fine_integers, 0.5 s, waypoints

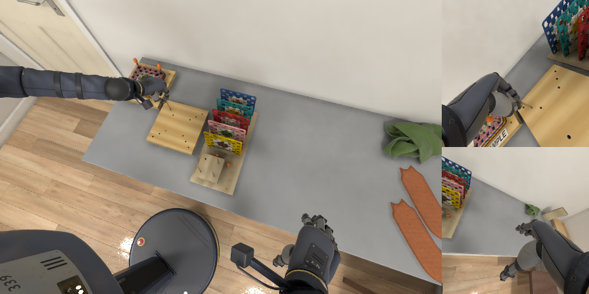R 431 -263 307, 0 0 -100, 100 0 0, 96, tips 15 -12 123, 21 106 124, 4 106 125, -13 107 122, -28 104 102. L 544 371 111, 8 1 -100, -99 -9 -8, 0, tips 16 -38 124, 16 -55 126, 6 -43 67, -10 -41 60, -21 -40 54. Base. Camera 368 -139 794, 23 27 -93, 67 -74 -5
43132,-26346,30743,-22219,-22202,5,9600,1495,-1194,12309,2111,10564,12424,395,10617,12531,-1254,10667,12163,-2815,10435,10223,54398,37068,11147,-22773,20742,-860,0,1587,-3806,12432,1628,-5491,12586,632,-4346,6708,-999,-4121,5993,-2108,-3989,5434,0,0,0

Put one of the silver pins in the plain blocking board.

43155,-26349,30737,-22219,-22203,3,9600,1493,-1193,12310,2112,10562,12425,393,10616,12531,-1256,10666,12164,-2816,10434,10224,54299,37298,11153,-22774,20742,-858,0,1741,-4330,12262,1715,-4929,12404,630,-4389,6669,-1011,-4128,5989,-2063,-3986,5444,9,0,0
